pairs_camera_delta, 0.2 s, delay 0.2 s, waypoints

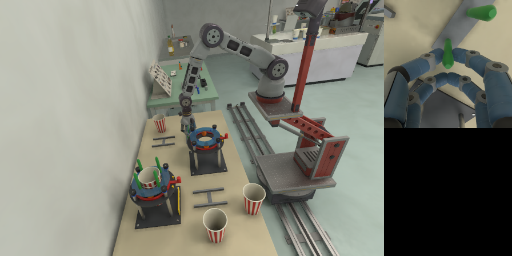R -17 37 1293, 9 82 56, 74 -43 51, 6, tips 18 -11 146, 18 12 146, -18 4 144, -18 -6 144. Base. Camera 830, -11 -82 -56

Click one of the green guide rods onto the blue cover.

rotation rx=+0.0 ry=-0.1 rz=-0.3 grip=-6 thumb thumb_x=+0 thumb_y=+12 thumb_z=-5 index index_x=+0 index_y=-18 index_z=-8 middle middle_x=+0 middle_y=-11 middle_z=-5 ring ring_x=+0 ring_y=+11 ring_z=-5 | base forward=+0 left=+0 turn_left=+0.0
